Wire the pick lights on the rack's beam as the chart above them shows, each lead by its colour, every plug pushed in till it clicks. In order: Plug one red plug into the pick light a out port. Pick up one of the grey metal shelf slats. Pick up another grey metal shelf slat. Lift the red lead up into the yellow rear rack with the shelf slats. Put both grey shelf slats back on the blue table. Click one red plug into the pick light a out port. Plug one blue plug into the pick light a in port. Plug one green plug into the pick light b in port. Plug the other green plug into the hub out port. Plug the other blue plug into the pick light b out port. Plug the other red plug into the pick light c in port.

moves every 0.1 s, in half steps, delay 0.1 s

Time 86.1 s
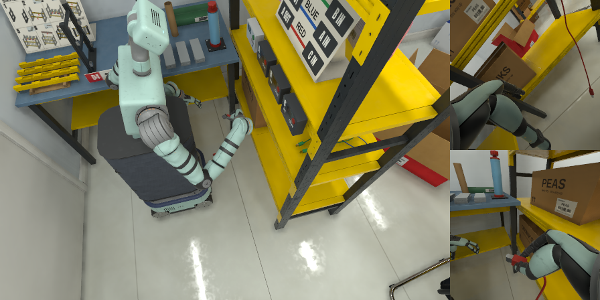C560 R489762453443575533550499587001t513530604i513550605m505538552e459754365 L430810512501600499403501477081t513510603i518411604m503410605e338741501

hold
hold
hold
hold
hold
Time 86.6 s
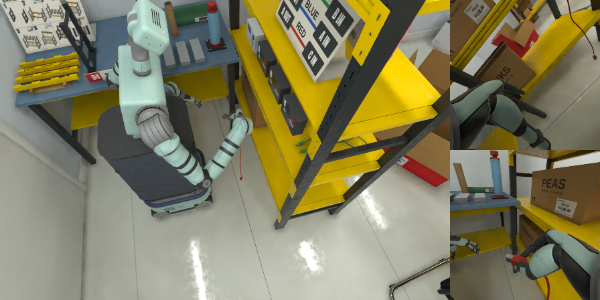C560 R489762453443575533550499587001t513530604i513550605m505538552e459754365 L430810512501600499403501477081t513510603i518411604m503410605e338741501

hold
hold
hold
hold
hold
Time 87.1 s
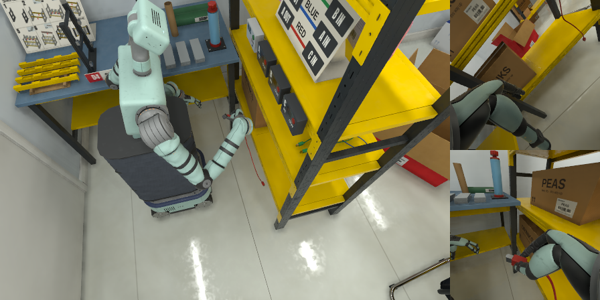C560 R489762453443575533550499587001t513530604i513550605m505538552e459754365 L430810512501600499403501477081t513510603i518411604m503410605e338741501

hold
hold
hold
hold
hold
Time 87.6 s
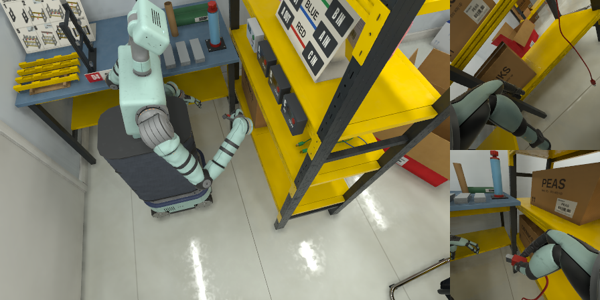C560 R489762453443575533550499587001t513530604i513550605m505538552e459754365 L430810512501600499403501477081t513510603i518411604m503410605e338741501

hold
Rt508535479
hold
hold
hold
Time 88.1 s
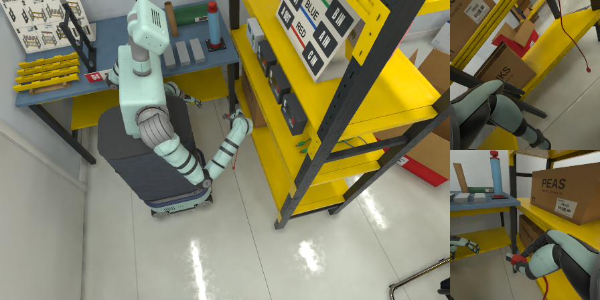C560 R489762453443575533550499587001t516530604i513550605m505538552e459754365 L430810512501600499403501477081t513510603i518411604m503410605e338741501

Rt501535479
hold
Rt495533481
hold
Rt493532481i509465475
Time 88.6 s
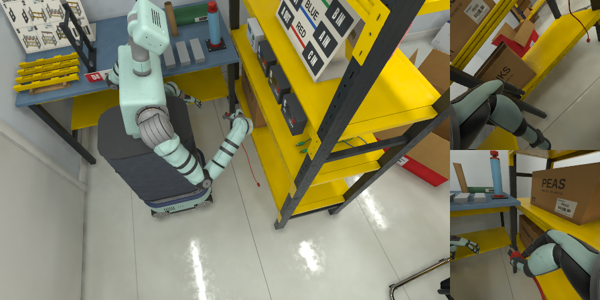C560 R489762453443575533550499587000t524532603i513549605m505538552e459754365 L430810512501600499403501477081t513510603i518411604m503410605e338741501

hold
hold
Rt491532481i508464475
hold
hold
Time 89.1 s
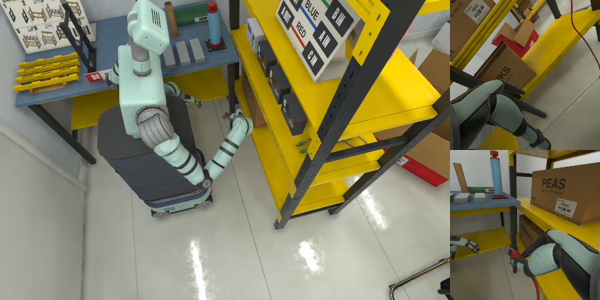C560 R489762453443575533550499587000t523532603i513549605m505538552e459754365 L430810512501600499403501477081t513510603i518411604m503410605e338741501

hold
Rt490532481i508464474
hold
hold
hold
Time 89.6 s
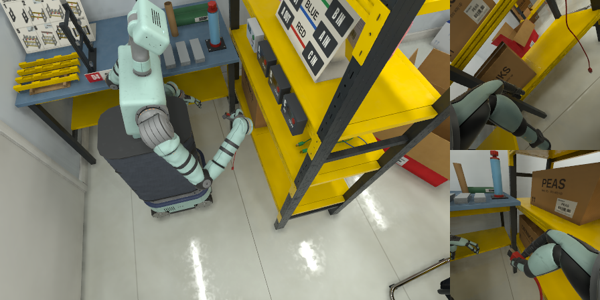C560 R489762453443575533550499587000t521532604i513549605m505538552e459754365 L430810512501600499403501477081t513510603i518411604m503410605e338741501

hold
hold
Rt510534481
Rt521527486i504483488
Rt511513493i498506509
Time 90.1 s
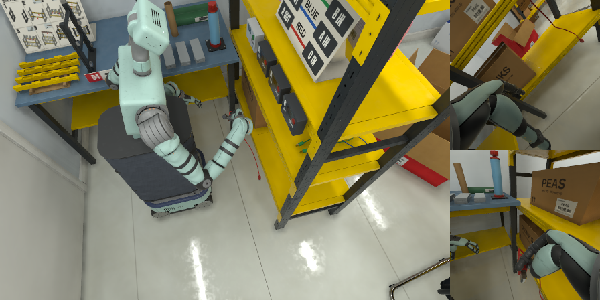C560 R489762453443575533550499587000t505550594i520518584m506539552e459754365 L430810512501600499403501477081t513510603i518411604m503410605e338741501

Rt508511494
Rt504483511i494526519m500497510
Rt503482510i495523516m500497510
Rt503486508
Rt505498501i499504502
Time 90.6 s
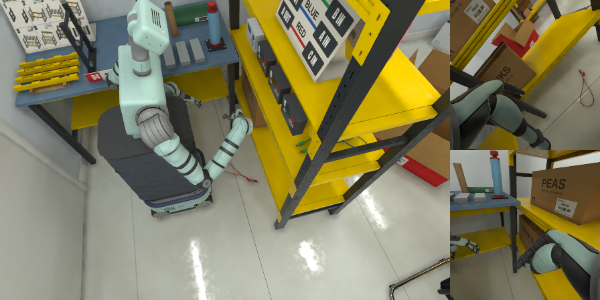C560 R489762453443575533550499587000t508543601i516532601m505537559e459754365 L430810512501600499403501477081t513510603i518411604m503410605e338741501

Rt505502500i500501500m500500499
Rt505500501i499502501
Rt505499501i499504502m500500498
Rt510530479i506475479m500500497
R504496502500504500500t505494503i498509504m500499499
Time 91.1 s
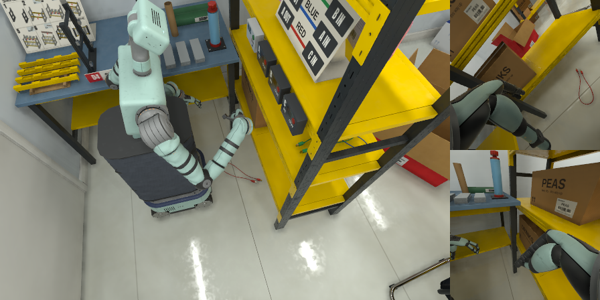C560 R489762453443575533550499587000t507544601i516532601m505537560e459754365 L430810512501600499403501477081t513510603i518411604m503410605e338741501

R510492506502508499500m500499501
R519488510502514499500
R526486513503520498500t511529480i506476480m500500499
R532482516503526498500t511529481i506476482m500500497
R536480518503530498500t510529479i505478481
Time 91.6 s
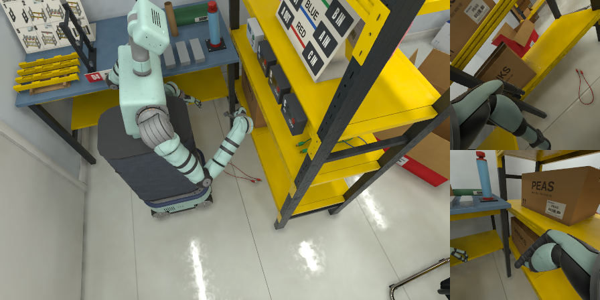C560 R495760456448575542560497580000t508548600i517526597m505538560e459755366 L430810512501600499403501477081t513510603i518411604m503410605e338741501

R536480518502532496500t505488506i496520510m500500498
R536480518502532496500t504487507i496521511m500498500e489510529
R535478517505530497500t505488506m500497501
R534478515505532497500t510528480i505480483m500499499
R533480513502532496500t505494502i498510504m500499498
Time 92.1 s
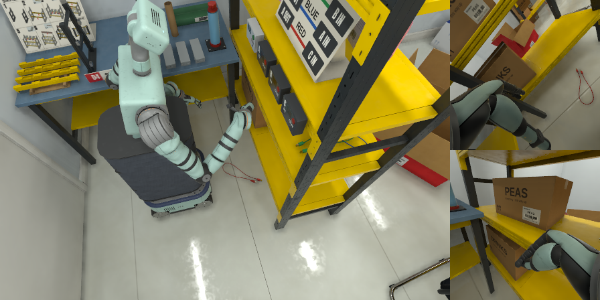C560 R506754461465574557581494559000t508544602i516532601m505538559e458756373 L430810512501600499403501477081t513510603i518411604m503410605e338741501

R531480510502532496500t509525482i505481484m500499499
R528480509505532497500t510526481i505480483
R527480507505532497500i505479482m500500498e492506526
R525480506502532496500t505488506i496520511e502502515
R522478506502530496500t504489506i496518510m500498501e508498509
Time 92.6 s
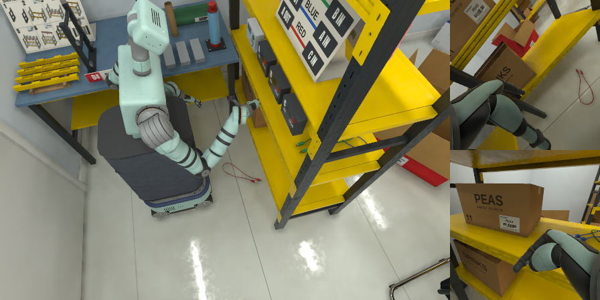C560 R516749464485573567594490531000t508551597i518520594m505540557e456758380 L430810512501600499403501477081t513510603i518411604m503410605e338741501

R521478504503530494500t505490505i497517509m500497502e507496508
R520480502502530492500t505491504i497514506m500498502e507496508
R520480498500530493500t509529479i506476480m500499500e509496508
R520480495500530493500i506475479m500500498e509496508
R522480494499530491500t505491504i498513506e511494507
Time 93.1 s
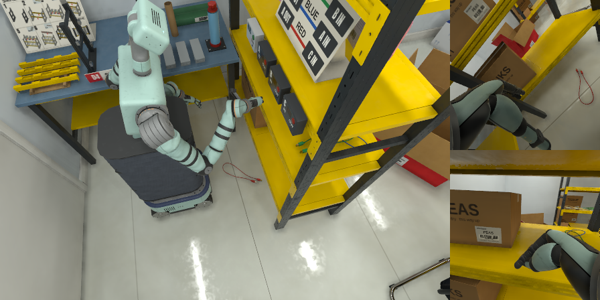C560 R523744465509572569599484503000t508549599i518524597m505538559e459757383 L430810512501600499403501477081t513510603i518411604m503410605e338741501

R523480491499530491500t504487507i496520511m500498500e512494509
R521480488499530491500t505488506i496520510m500497502e514494508
R520480486499530491500m500498503e514492508
R519480484501530490500e514492508
R517480485501530490500m500499502e514492513
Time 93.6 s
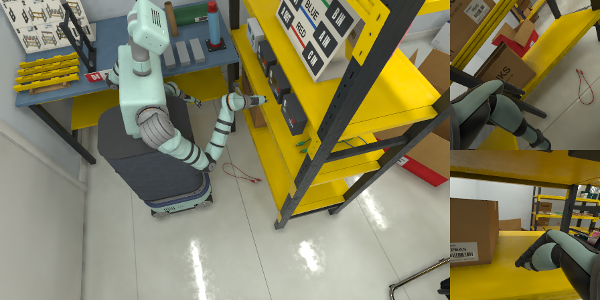C560 R530739461535570563594476475000t507542602i516533602m505537560e462755385 L430810512501600499403501477081t513510603i518411604m503410605e338741501

R514480485499530491500e508496521
R512478484499530491500
R506478487499530491500
R502478487499530491500i499508503
R499476487494528490500m500500502
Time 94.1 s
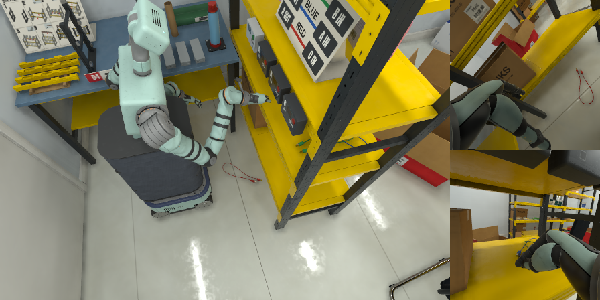C560 R535734457557566550580469449000t507541603i516534602m505536561e463755392 L430810512501600499403501477081t513510603i518411604m503410605e337741501

R496474486486524485500e506492522
R493472488484522484500
R492470486482520485500
R488470484482520485500
R485470483484522484500
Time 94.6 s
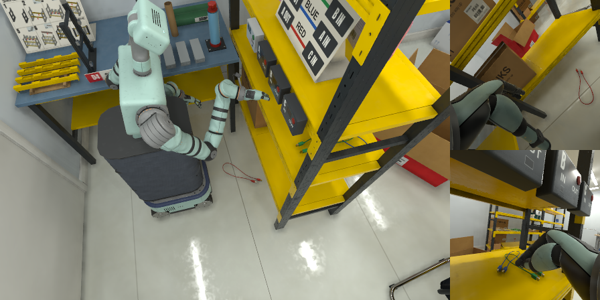C560 R534727452574562526563451439000t507541603i516535603m505537562e463753399 L430810512501600499403501477081t513510603i518411604m503410605e338741501

R483468482484522484500
R483466482484522484500
R482468485484522484500
R480468489482520485500e511490510
R478466490482520485500
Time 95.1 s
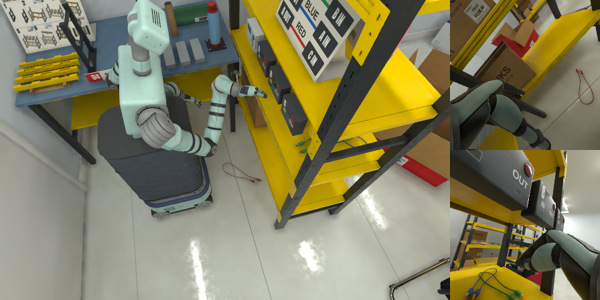C560 R530718447585552501541433438000t507541603i516535603m505537562e463752403 L430810512501600499403501477081t513510603i518411604m503410605e337741501

R481468490484522484500
R482470492484522484500
R483470494482520485500
R484472496480516489500
R483472498476512491500
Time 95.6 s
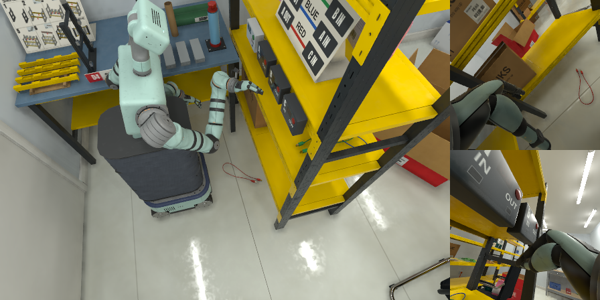C560 R524709444589537475519419445000t507541603i516536603m505537562e466749406 L430810512501600499403501477081t513510603i518411604m503410605e338741501

R483474503472510491500
R483474507472510491500e527482496
R483474510473512493500
R482474513473512493500
R480474517472510491500
